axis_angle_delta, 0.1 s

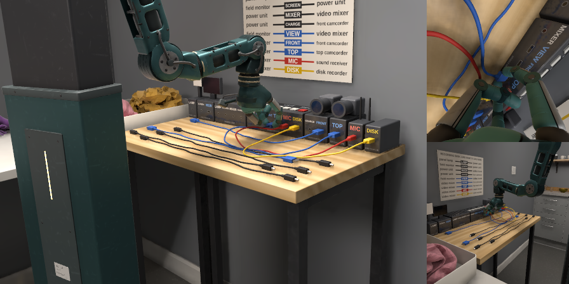R 477 -141 39, 60 -7 -80, 78 -17 60, 28, tips 0 29 106, 16 9 153, -16 9 153. Base. Camera -724 -786 355, 79 55 -26, 56 -83 -5

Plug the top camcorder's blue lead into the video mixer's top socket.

position: 0.1 0.0 0.0; rotation: -0.48 0.87 0.01 0.4; gripper: 1.3; thumb: 0.0 0.0 0.0; index: -1.0 -0.6 -0.4; middle: 0.9 -0.5 -0.4
base: 0.0 0.0 0.0
